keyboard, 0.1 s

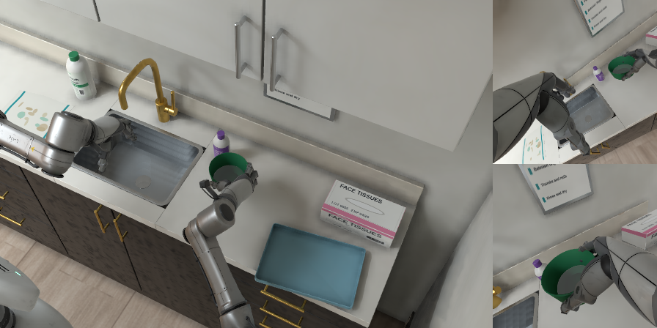R -58 1424 961, -35 59 73, 90 -1 43, 101, tips 10 -3 135, 25 118 131, 6 111 136, -11 107 131. L -337 1225 899, 0 100 0, -45 0 -89, 104, tips 9 10 133, 25 -112 135, 6 -113 135, -11 -113 131. Camera 1549, 0 82 58, 100 0 0

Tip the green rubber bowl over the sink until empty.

R> a25 r1 s2 q3 x15
